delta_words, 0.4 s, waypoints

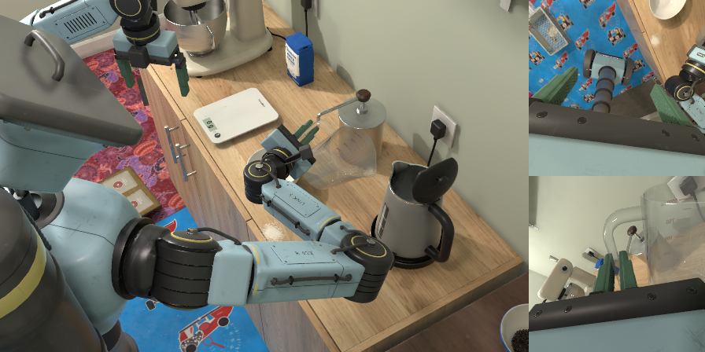R 34 964 989, 53 11 84, 65 58 -49, 9. L -273 772 940, 0 100 0, 96 0 -30, 110. Camera 2056, -5 75 66, 100 7 0

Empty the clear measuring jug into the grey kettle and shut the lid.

R left 50 down 83 near 30 tipnear 12 ccw 3 tipright 17 close 9 L right 0
